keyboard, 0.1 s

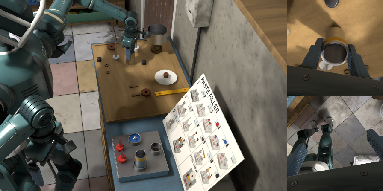R -227 838 568, 0 100 0, -30 0 -95, 110. L -31 1158 1450, -1 100 0, -33 0 -94, 43. Base. Camera 1227, 2 71 71, 100 -3 0

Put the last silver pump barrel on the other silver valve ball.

L> d1 r8 s18 x10
